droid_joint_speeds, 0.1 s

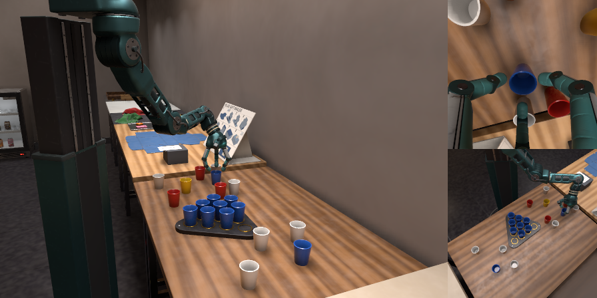R joints -77 35 60 -40 -96 -91, 261 456 864, 0 0 -100, -96 28 -1, 55, tips 0 -35 152, 31 18 152, -31 18 152. Torso joints 730. Base. Camera 621 -944 1352, -22 94 -27, 97 23 1

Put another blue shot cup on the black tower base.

[0.00, 0.01, -0.01, 0.00, 0.00, 0.01, 0.63, 0.000, 0.000, 0.000, 0.000, 0.000, 0.000, 0.000, 0.000, 0.000, 0.000, 0.000, 0.000, 0.00]
